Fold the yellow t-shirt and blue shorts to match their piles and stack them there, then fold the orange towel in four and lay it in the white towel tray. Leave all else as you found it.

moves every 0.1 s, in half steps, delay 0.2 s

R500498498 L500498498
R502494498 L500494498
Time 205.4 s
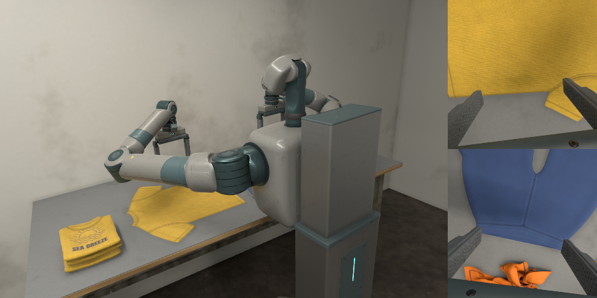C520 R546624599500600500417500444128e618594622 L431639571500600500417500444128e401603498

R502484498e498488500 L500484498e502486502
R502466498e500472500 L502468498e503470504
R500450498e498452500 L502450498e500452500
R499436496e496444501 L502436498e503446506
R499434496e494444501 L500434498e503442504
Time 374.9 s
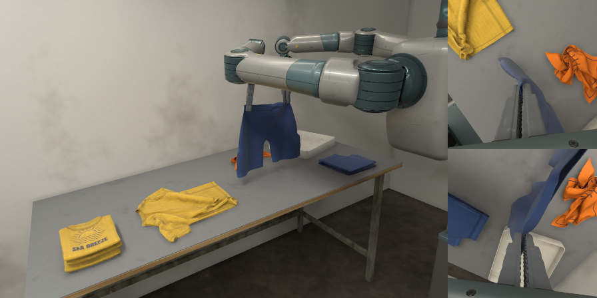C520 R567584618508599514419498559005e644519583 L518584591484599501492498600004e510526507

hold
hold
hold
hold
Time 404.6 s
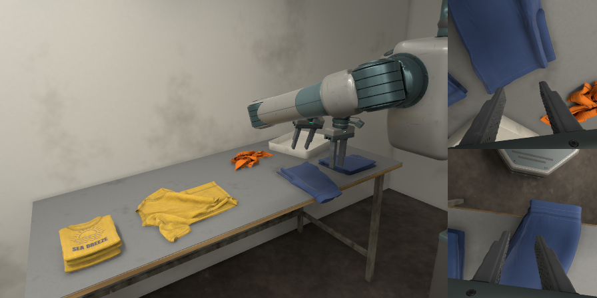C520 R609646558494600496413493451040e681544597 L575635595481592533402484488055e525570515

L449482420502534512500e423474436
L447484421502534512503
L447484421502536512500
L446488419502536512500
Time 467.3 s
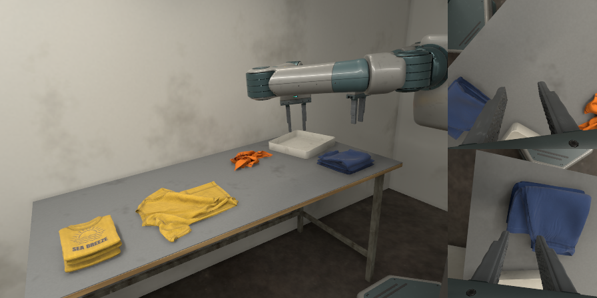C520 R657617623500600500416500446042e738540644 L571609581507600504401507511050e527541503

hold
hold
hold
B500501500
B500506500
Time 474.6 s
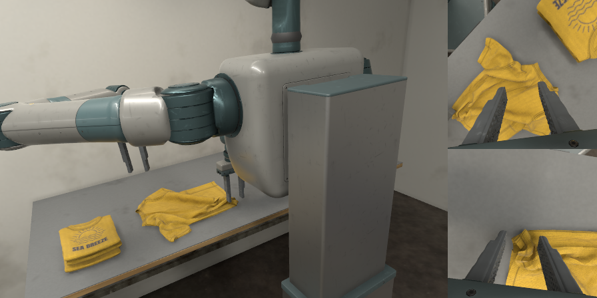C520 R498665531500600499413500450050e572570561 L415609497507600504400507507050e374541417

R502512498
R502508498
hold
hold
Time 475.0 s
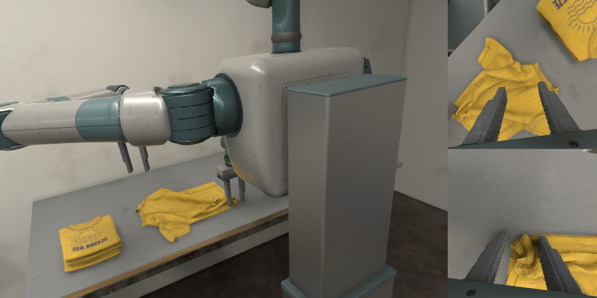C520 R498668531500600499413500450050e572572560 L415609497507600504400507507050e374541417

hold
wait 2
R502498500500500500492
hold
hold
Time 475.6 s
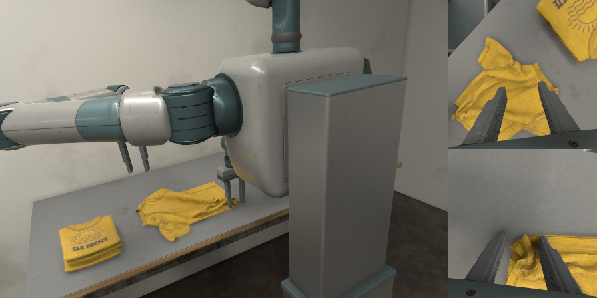C520 R498669530500600499413500450042e572572560 L415609497507600504400507507050e374541417

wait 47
R504500497502500500490
hold
hold
R502498500
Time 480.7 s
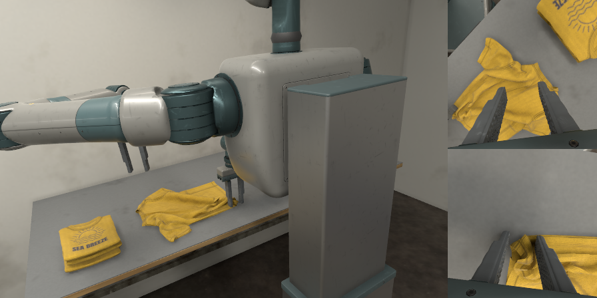C520 R498669531500600500413500450032e572572560 L415609497507600504400507507050e374541417

hold
R502498500500500500490
R502498500500500500490
hold
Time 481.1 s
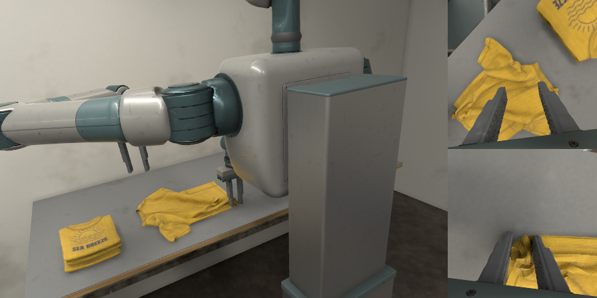C520 R498669531500600500413500450022e572572560 L415609497507600504400507507050e374541417

R502498500500500500503
R502500500500500500493
hold
hold
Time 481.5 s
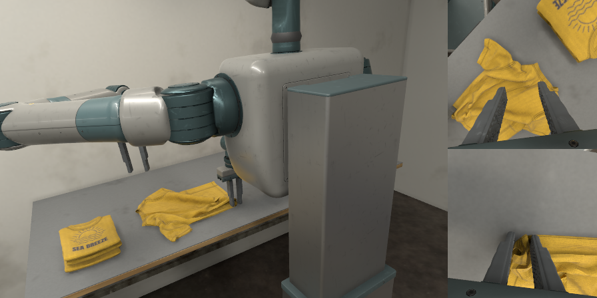C520 R498669531500600500413500450021e572572560 L415609497507600504400507507050e374541417

R504498497
R504498497500500500492
R502498498500500500492
R502500500500500500503
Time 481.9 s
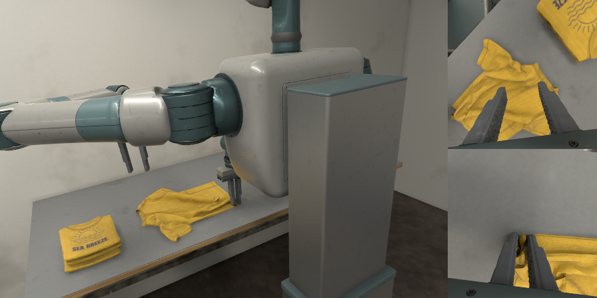C520 R498669530500600500413500450006e572572560 L415609497507600504400507507050e374541417

hold
R504500499500500500495
hold
hold
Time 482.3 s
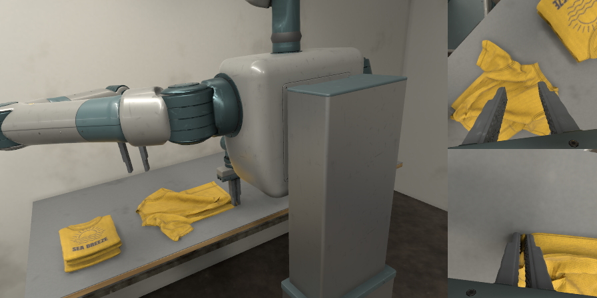C520 R497669530500600500413500450004e572572560 L415609497507600504400507507050e374541417

hold
hold
hold
hold
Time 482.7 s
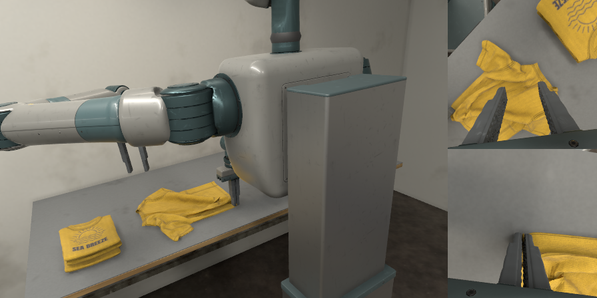C520 R497669530500600500413499450004e572572560 L414609497507600504400507507050e374541417

hold
R506490501
R506482501
R506476501
R506472501
R506470503
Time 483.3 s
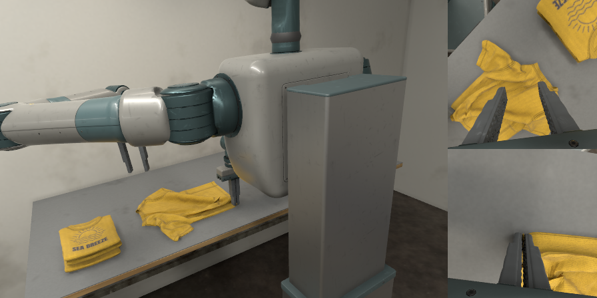C520 R497667530500600500413500450004e572572560 L414609497507600504400507507050e374541417

R505468503
R503472504
hold
hold
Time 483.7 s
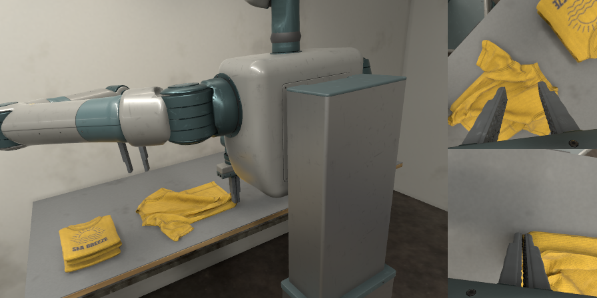C520 R498664530500600500413500450004e573570561 L415609497507600504400507507050e374541417

hold
hold
hold
R503480504
R503472504
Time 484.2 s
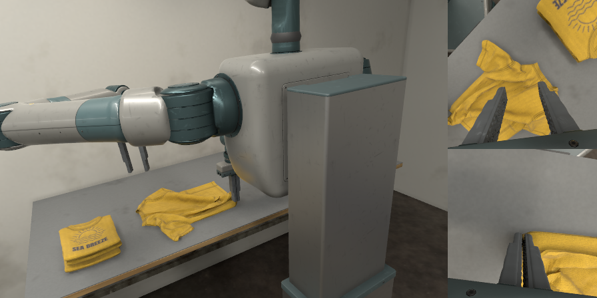C520 R498664530500600499413500450004e573570561 L415609497507600504400507507050e374541417

R503472504
R501476504
hold
hold
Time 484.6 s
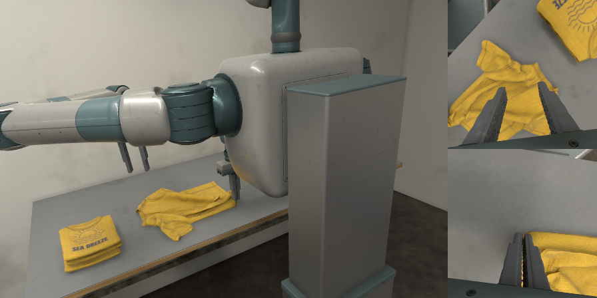C520 R498662530501600499413500450003e573569561 L415609497507600504400507507050e374541417

hold
R501474504
R501466504
R499456504
hold
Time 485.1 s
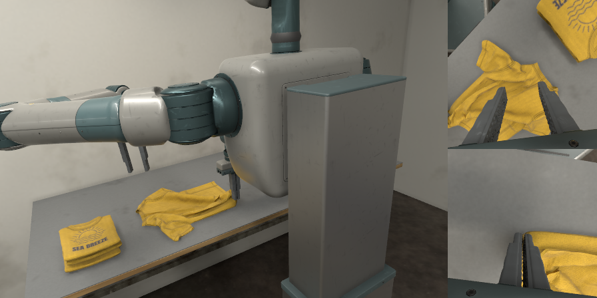C520 R498661530501600499413500450003e573568562 L415609497507600504400507507050e374541417

R497470506
hold
hold
hold
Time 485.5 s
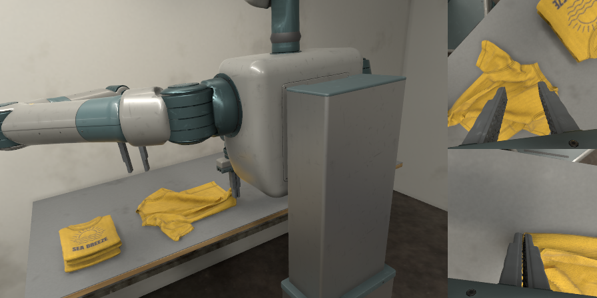C520 R499659530501600499413500450003e573567562 L414609497507600504400507507050e374541417

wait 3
R497464506
R497456506
R497456506e499476506
Re497480505
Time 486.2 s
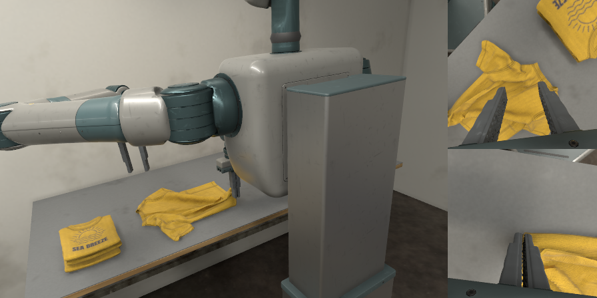C520 R499658530501600498413500450003e573567562 L414609497507600504400507507050e374541417

hold
hold
R495468509
hold
hold
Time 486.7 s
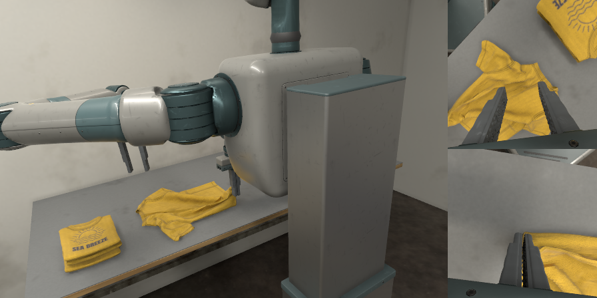C520 R499657529502600498413500450003e573566562 L415609497507600504400507507050e374541417

hold
hold
R495462509
R495454509
R495454509e501478506
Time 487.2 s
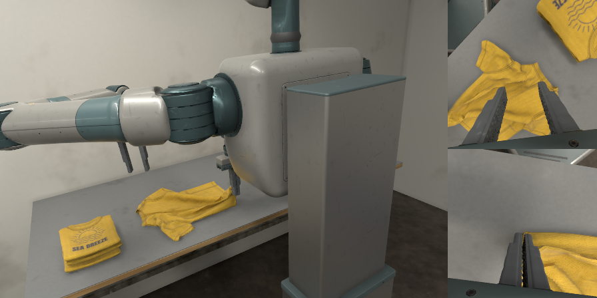C520 R499656529502600498413500450003e573566562 L415609497507600504400507507050e374541417

R497460506e499482504
Re499484504
Re496486503
Re496486503
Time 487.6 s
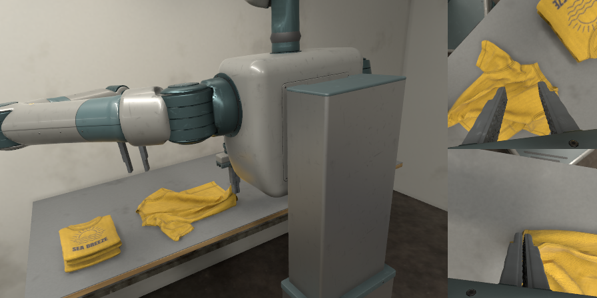C520 R499654530501600498413500450002e574565563 L415610497507600504400507507050e374541417

Re496486503
Re494486503
Re494486503
R495466507e497482505
R495456507e497478505
R497452506e497476505
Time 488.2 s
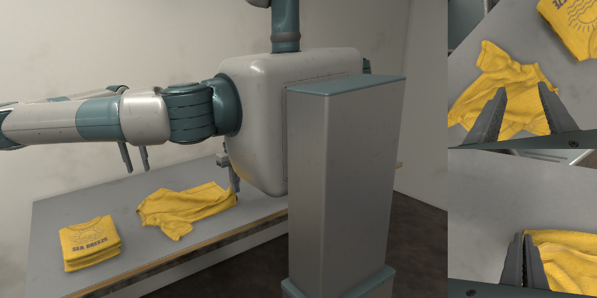C520 R499653530502600498413501450002e574564563 L415610497507600504400507507050e374541417

Re497476505
Re499482504
Re496486503
Re498488502
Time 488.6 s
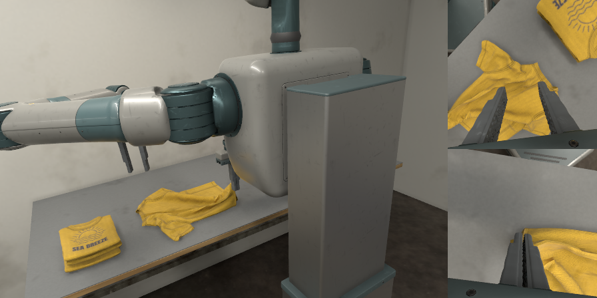C520 R499651530502600498413500450002e574563563 L415610497507600504400507507050e374541417

Re496486503
Re496486503
Re494486503
Re498488502
Re498488502
Re498488502
Re494486503
Re494486503
Re494486503
R495474507e492488501
R495486507e494494501
R495518507505500503523e494502499
R495528507
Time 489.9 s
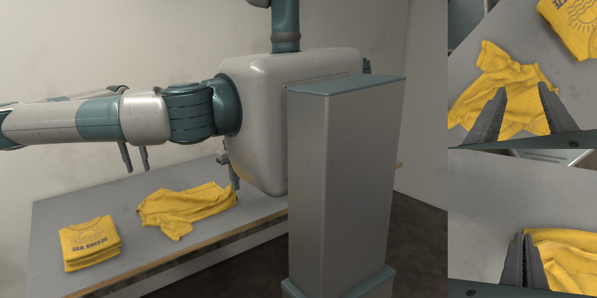C520 R499651530502600498413501450002e574563563 L415610497507600504400507507050e374541417

R495532507502500502533
R497526506
R495510509500500502512
R490494516
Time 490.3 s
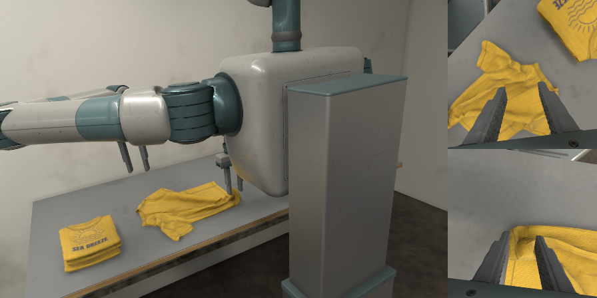C520 R497656531501600499413500450040e572565562 L415609497507600505400507507050e374541417

R483486521500500502512
R474482530
R467480537500500500512
R460482544
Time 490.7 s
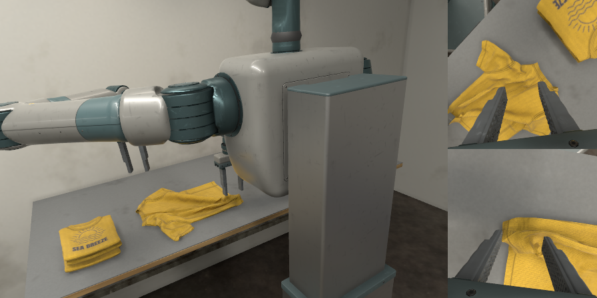C520 R495655534500600499413500450064e571564563 L415609497507600504400507507050e374541417

R454484551500500500512
R453486553
R453490553e461488497
R456496550
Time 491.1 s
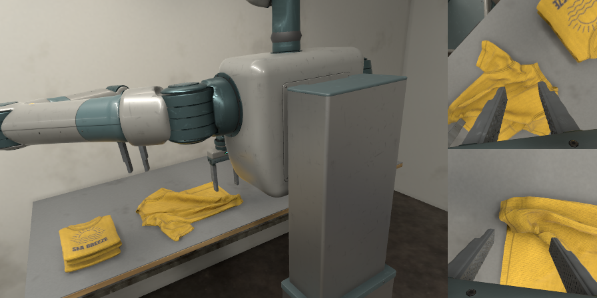C520 R487653543500600499413500450088e567562562 L415610497507600504400507507050e374541417

R460500548
R466502543
R470504534502500502505
R481504523
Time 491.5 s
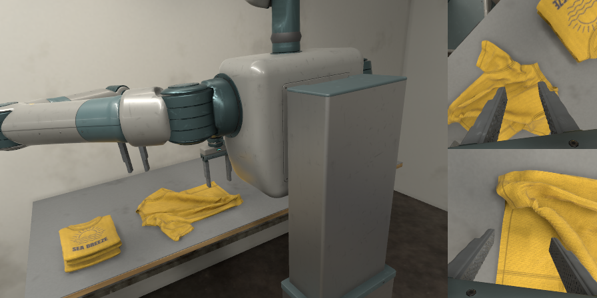C520 R480653551500600499413500450088e561561562 L415609497507600504400507507050e374541417

hold
R498498502502500500497
hold
R502498500500500500500
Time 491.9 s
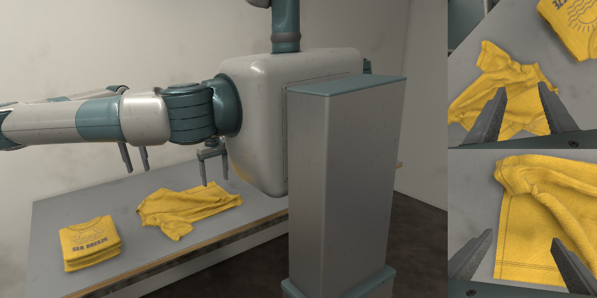C520 R477653554500600500413500450090e558562561 L415609497507600504400507507050e374541417

hold
hold
hold
R502528500500500500490
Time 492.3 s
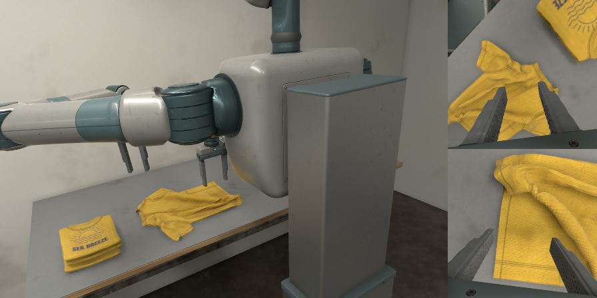C520 R477653554500600500413500450090e558562561 L415609497507600504400507507050e374541417

R500556502
R498572502500498500500
R496564503
R498548502e486526488
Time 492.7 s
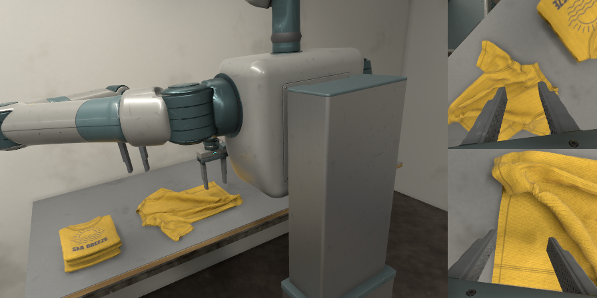C520 R476661554501600499413500450080e557566559 L415609497507600504400507507050e374541417

R500534500e489516491
R502522500
R502514500
hold
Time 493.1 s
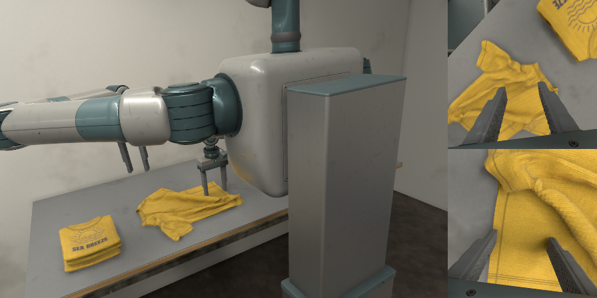C520 R476668554500600500414500449080e555570558 L415609497507600504400507507050e374541417

R502502500
hold
hold
R500502498500498500490
R500502498500498500490
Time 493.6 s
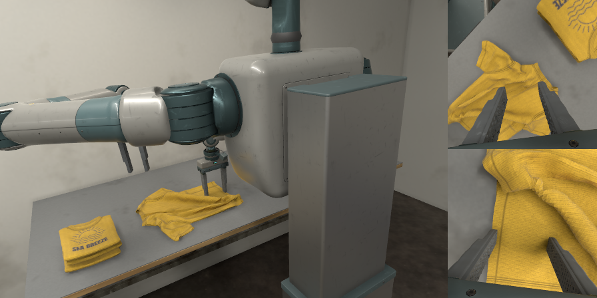C520 R476669554500600500414500449080e555570558 L415609497507600504400507507050e374541417

R497502496500500500490
R497502496500500502490
R497502496500500502490
R499502496500500502490
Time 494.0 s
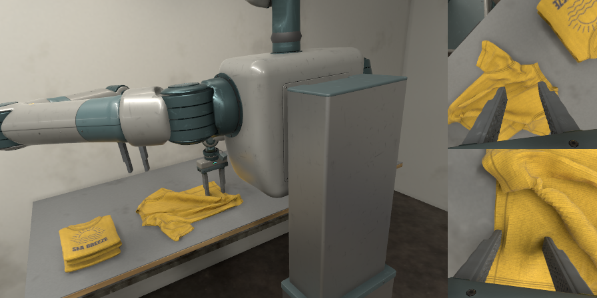C520 R475669554500600500414500449061e555570557 L415609497507600504400507507050e374541417

R499502496500500500490
R499502494500500500490
R497502494
R497500494500500500490
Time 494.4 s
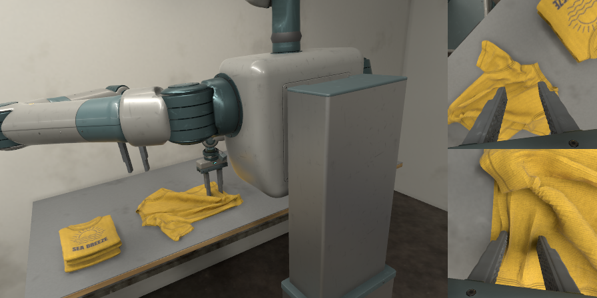C520 R475669554500600500414500449041e554571557 L415609497507600504400507507050e374541417

hold
R497500496500500500490
R497502494500500500490
R497502494500500500493
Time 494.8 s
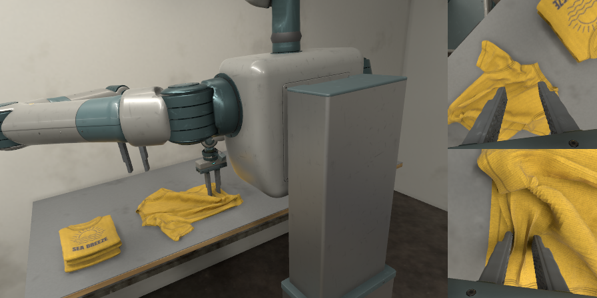C520 R474669554500600500414500449022e553571557 L415609497507600504400507507050e374541417

R497500494
R497500496498500502494
R497500494
R499502494500500500495
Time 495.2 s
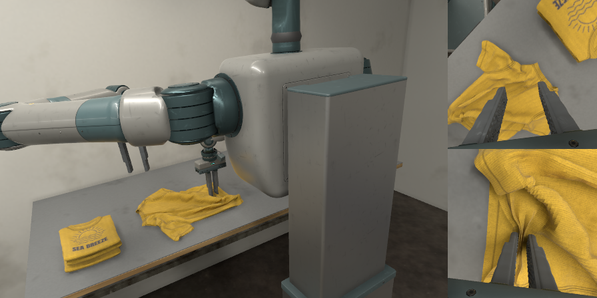C520 R473669553500600500414500449008e553571557 L415609497507600504400507507050e374541417

R497502494
R497502494
hold
R499498496
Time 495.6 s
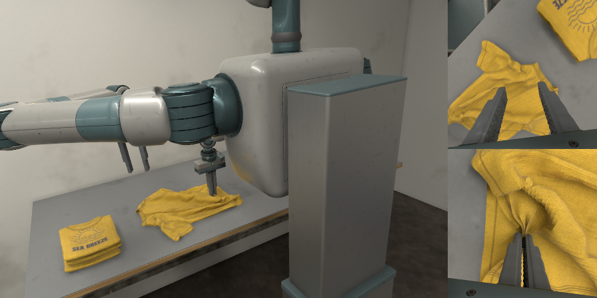C520 R473669553501600500414501449004e552571556 L415609497507600504400507507050e374541417

R503486494
R507468489
R510456486
R510448486
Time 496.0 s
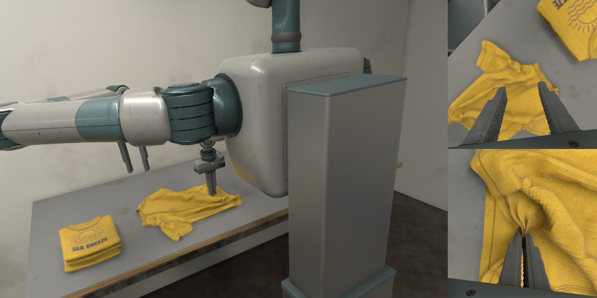C520 R473667552500600500414500449004e552570557 L414610497507600504400507507050e374541417

R510448486
R511450488
R509464491e505478507
Re501486504
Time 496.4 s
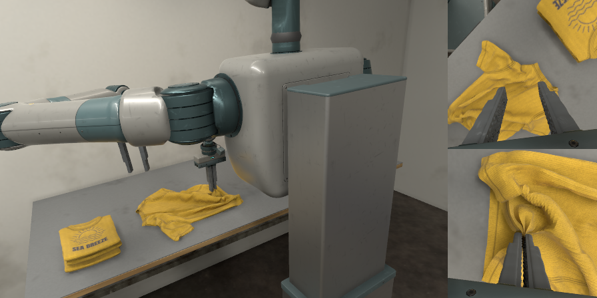C520 R474659550500600500414500449004e555566559 L415609497507600504400507507050e374541417

hold
hold
hold
hold
hold
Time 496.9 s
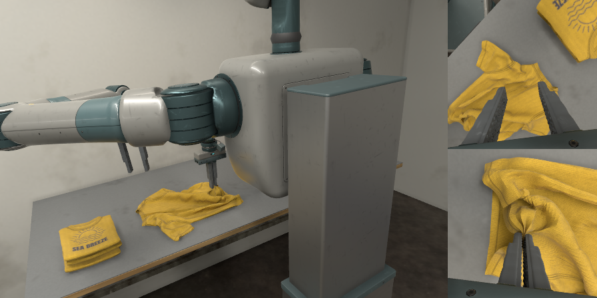C520 R474657549500600500414500449004e555564560 L415609497507600504400507507050e374541417

hold
R505492493494500513500
R506486487487500524500
R510482483482502533500
R509480479481502537500
R509478479481502537500
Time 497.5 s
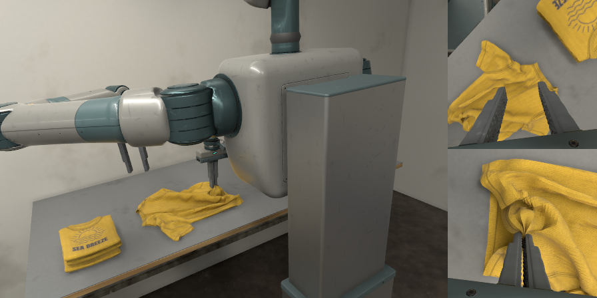C520 R475655548490599495414489450004e563565561 L414609497507600504400507507050e374541417

R509476479481502537500
R509476479481502537500e591520498
R509476479481502537500
R509474479481502537500
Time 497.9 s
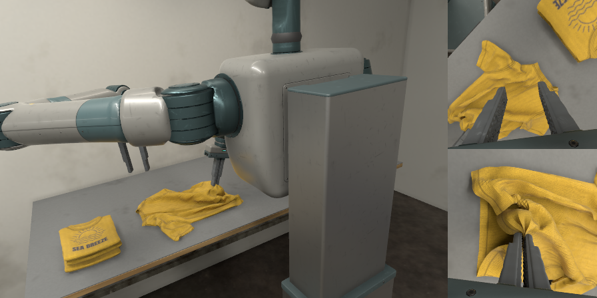C520 R476652544470594484419466453004e580569562 L415609497507600504400507507050e374541417

R509474479481502537500
R509474479481502537500
R511474478481502537500
R511472480481502537500
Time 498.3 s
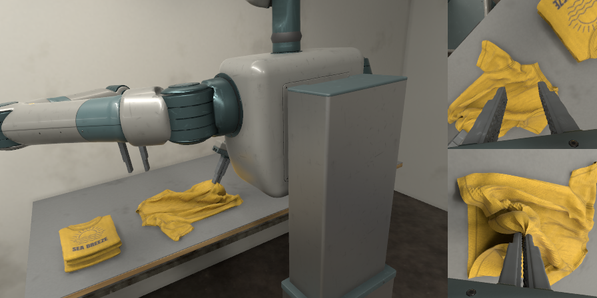C520 R477648541451583475427445459004e594573560 L415609497507600504400507507050e374541417

R509470481481502539500
R511470480481502539500
R511470480483504539500
R512470482483504537500
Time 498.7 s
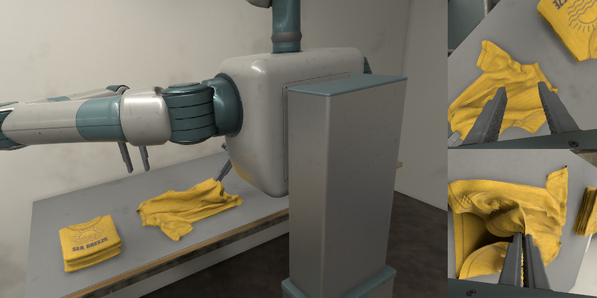C520 R479643537434568467441427467004e606579555 L415609497507600504400507507050e374541417

R512470482481502537500
R514470482481502537500
R514470482481502537500
R514468482481502537500
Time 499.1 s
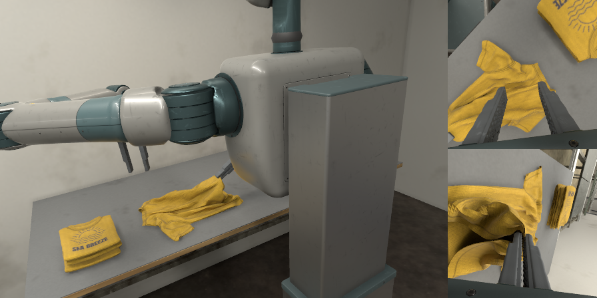C520 R481638535422549462457413476004e616587548 L415609497507600504400507507050e374541417

R514468482481502539500
R514468482481502539500
R516468484481504539500e519570433
R516468484481504537500
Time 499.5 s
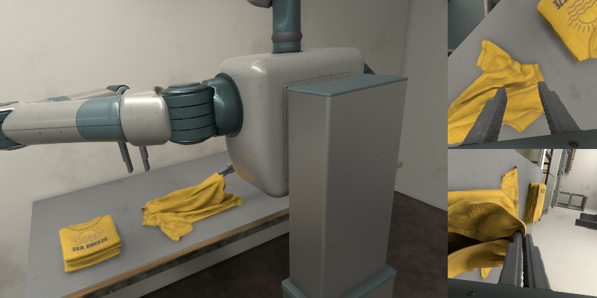C520 R483633532413527459477404487004e622599538 L415609497507600504400507507050e374541417

R516468484483504537500
R516468484483502537500e498576424
R518468483481502539500e488584415
R518468483481502539500e479586408
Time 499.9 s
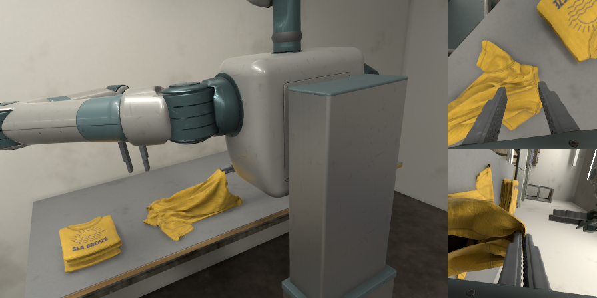C520 R485628529409504459497400497004e625609527 L415609497507600504400507507050e374541417

R518470485483502537500e476578411
R515478490487502526500e479556434
hold
hold
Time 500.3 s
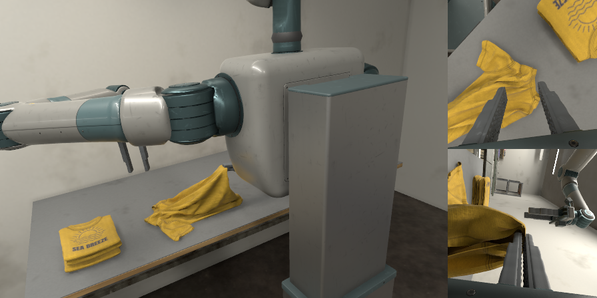C520 R488624527410482460517402507004e622622513 L415609497507600504400507507050e374541417

hold
hold
hold
hold
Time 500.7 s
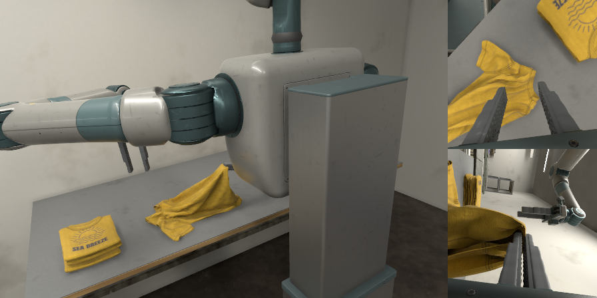C520 R488623527410480461519402508004e622623511 L415609497507600504400507507050e374542417

hold
R500498498
hold
hold
